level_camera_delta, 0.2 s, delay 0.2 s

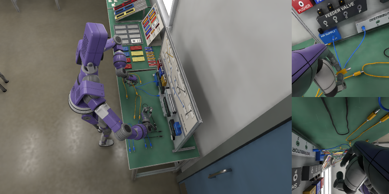R 160 1430 780, 37 -39 84, -43 73 53, 6, tips 18 32 106, 18 62 107, 6 44 74, -10 41 66. L 3 1468 1013, 3 99 -15, -90 -3 -44, 1, tips 18 -35 106, 19 -56 108, 6 -45 62, -10 -43 56. Base. Camera 1576, 7 85 52, 100 -8 0

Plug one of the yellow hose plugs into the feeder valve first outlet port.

R500500500500500500501t500499500i501501500m500500501r500500500 L518477516493473504499t501494497i501505497m500500500r500500500 B500500500
